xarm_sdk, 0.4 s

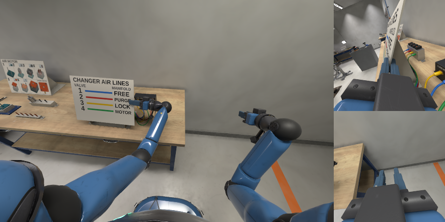R 543 -362 240, 82 0 -57, 0 -100 0, 27. L 627 282 196, 13 99 0, 86 -11 -50, 7. Base. Camera 110 8 683, 68 6 -73, 9 -100 0
right.set_servo_cartesian([543.4, -362.2, 239.8, 179.8, -55.2, -0.1])
right.set_gripper_position(240)
left.set_servo_cartesian([627.3, 281.9, 195.9, -89.8, -60.1, -7.5])
left.set_gripper_position(66)
base.move(0.0, 0.0, 0.0)

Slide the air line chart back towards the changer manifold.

right.set_servo_cartesian([543.0, -362.2, 240.0, 179.9, -55.2, -0.2])
left.set_servo_cartesian([606.2, 294.1, 194.7, -89.9, -60.1, -7.8])
left.set_gripper_position(0)
base.move(-0.1, 0.0, 0.0)
